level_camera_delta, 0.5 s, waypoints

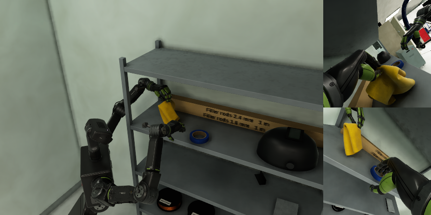R 39 901 1335, 25 90 36, 51 -44 74, 50, tips 15 14 124, 21 80 125, 4 79 125, -13 80 121, -27 82 109. L -1 838 1621, 53 70 -49, -52 72 47, 1, tips 16 -39 124, 22 -57 127, 4 -54 126, -12 -47 121, -28 -49 109. Camera 1371, -2 48 88, 100 4 0

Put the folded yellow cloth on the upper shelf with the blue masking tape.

R500500500500500500501t500500500m500500500l500500500 L412582542531499527499t502470485i498521491m501511494r500500500l500500500
